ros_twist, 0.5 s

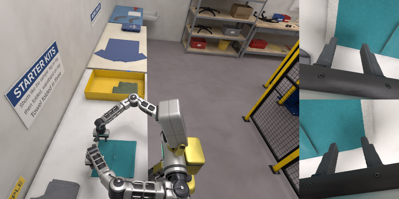R 522 -217 873, 2 -1 -100, 100 -1 2, 44. L 524 -5 873, 2 0 -100, -100 0 -2, 44. Base. Camera 295 496 2010, -9 -72 -68, -99 3 11

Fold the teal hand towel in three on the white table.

right_twist: {linear: {x: 0.040, y: -0.015, z: -0.075}, angular: {x: 0.01, y: 0.05, z: 0.00}}
right_gripper: {position: 0.044}
left_twist: {linear: {x: 0.041, y: 0.001, z: -0.074}, angular: {x: 0.00, y: 0.04, z: 0.00}}
left_gripper: {position: 0.044}
cmd_vel: {linear: {x: 0.000, y: 0.000}, angular: {z: 0.000}}
